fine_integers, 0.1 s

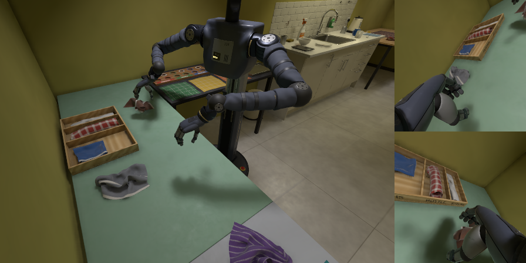R 396 -378 142, 3 -1 -100, 58 -81 3, 80, tips 15 -1 124, 21 94 126, 4 94 126, -12 95 121, -28 95 107. L 571 136 181, 8 -3 -100, -66 75 -8, 34, tips 15 -22 124, 21 -71 125, 4 -71 125, -13 -72 122, -28 -73 109. Base. Camera 1059 566 732, -63 -48 -61, -62 78 2
39603,-37823,14226,29715,9566,384,8012,1516,-93,12419,2098,9390,12553,360,9448,12556,-1231,9497,12131,-2774,9542,10686,57129,13640,18148,-10868,28812,-891,3376,1514,-2237,12438,2073,-7079,12496,407,-7147,12533,-1278,-7164,12197,-2785,-7323,10920,0,0,0

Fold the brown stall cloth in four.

36794,-38099,13553,30095,8703,72,8012,1523,-86,12422,2094,9407,12551,364,9386,12552,-1227,9501,12127,-2766,9557,10695,57155,13677,18158,-10869,28809,-886,3356,1527,-2276,12439,2071,-7085,12494,411,-7125,12528,-1276,-7170,12194,-2780,-7342,10920,-21,-2,-1
